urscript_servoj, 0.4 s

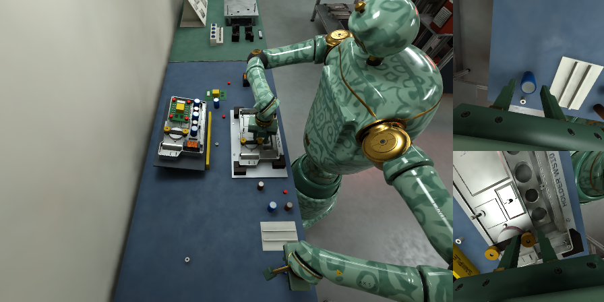R joints 85 9 -85 108 -142 119 156, 369 25 84, -1 0 -100, -99 17 1, 33. L joints 54 102 -65 116 113 -82 -139, 322 504 61, 0 0 -100, 1 -100 0, 47. Torso joints 307. Base. Camera 504 557 819, 1 -55 -84, -100 0 -1
servoj([1.4751, 0.1654, -1.4769, 1.8771, -2.4789, 2.0807, 2.7207]) # right
rq_move(178) # right
servoj([0.9347, 1.7730, -1.1305, 2.0236, 1.9686, -1.4352, -2.4311]) # left
rq_move(146) # left
set_torso([0.307])
set_base([0.000, 0.000, 0.0000])

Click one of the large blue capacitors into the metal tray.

servoj([0.9104, 1.7470, -1.1684, 2.0071, 1.9076, -1.3683, -2.4439]) # left
rq_move(162) # left
